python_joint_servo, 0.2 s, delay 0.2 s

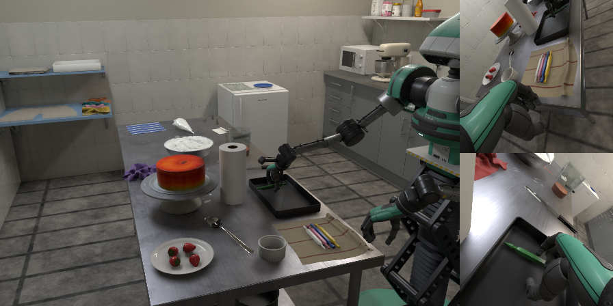R joints 42 20 -32 58 -2 -97 103, 553 -355 853, 1 -1 -100, -3 -100 1, 31, tips 15 15 117, 15 78 119, 7 44 65, -10 42 57, -22 42 52. L joints 17 46 -14 101 70 -71 -37, 466 257 938, 1 0 -100, -60 80 0, 30, tips 15 -24 124, 21 -69 125, 4 -69 125, -13 -70 122, -27 -72 109. Torso joints 354. Base. Camera 1200 1125 1594, -28 -90 -34, -95 30 -1
right.servo_j([0.737, 0.355, -0.554, 1.004, -0.031, -1.693, 1.805])
right.gripper.move(0.031)
right.move_thumb(0.015, 0.015, 0.117)
right.move_index(0.015, 0.078, 0.119)
right.move_middle(0.007, 0.044, 0.065)
right.move_ring(-0.010, 0.042, 0.057)
right.move_little(-0.022, 0.042, 0.052)
left.servo_j([0.289, 0.807, -0.244, 1.763, 1.226, -1.242, -0.637])
left.gripper.move(0.030)
left.move_thumb(0.015, -0.024, 0.124)
left.move_index(0.021, -0.069, 0.125)
left.move_middle(0.004, -0.069, 0.125)
left.move_ring(-0.013, -0.070, 0.122)
left.move_little(-0.027, -0.072, 0.109)
torso.move(0.354)
base.move(0.000, 0.000, 0.000)

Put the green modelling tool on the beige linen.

right.servo_j([0.738, 0.351, -0.550, 0.979, -0.020, -1.671, 1.800])
right.gripper.move(0.032)
right.move_thumb(0.015, 0.015, 0.116)
right.move_index(0.015, 0.079, 0.119)
right.move_middle(0.007, 0.044, 0.064)
right.move_ring(-0.010, 0.042, 0.058)
right.move_little(-0.021, 0.042, 0.052)
left.servo_j([0.296, 0.804, -0.249, 1.759, 1.223, -1.245, -0.636])
left.move_middle(0.004, -0.070, 0.125)
